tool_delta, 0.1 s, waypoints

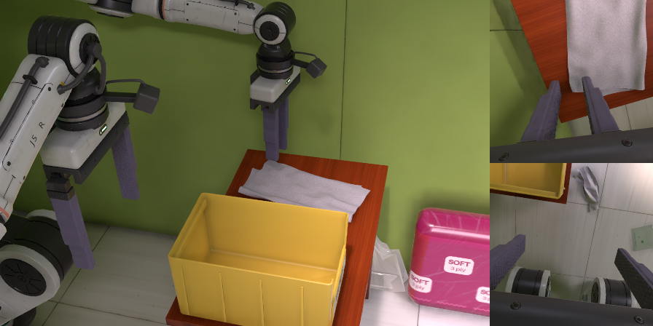R -213 554 634, 0 100 0, -28 0 -96, 128. L 22 717 1020, -2 100 -3, -43 -3 -90, 32. Camera 1107, -3 59 81, 100 6 0

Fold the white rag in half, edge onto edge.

R500500501 L499501502500500500500
